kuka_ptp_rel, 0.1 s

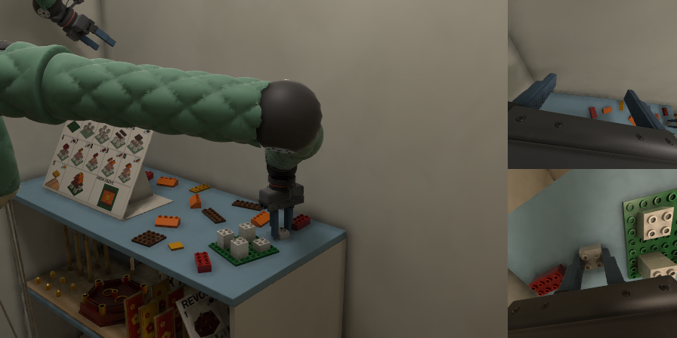R joints 83 63 -109 106 -101 67 -32, 694 -410 19, -1 0 -100, -98 21 1, 30. L joints 152 -14 146 130 114 52 67, 705 380 440, 75 -18 -64, -8 -98 18, 110. Torso joints 692. Base. Camera -312 -1281 643, 68 66 -32, 69 -72 -1

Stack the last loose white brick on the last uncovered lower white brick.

R: PTP_REL {A1 0.50, A2 1.11, A3 0.25, A4 1.55, A5 -0.06, A6 0.77, A7 0.32}
R: GRIP(0.0)
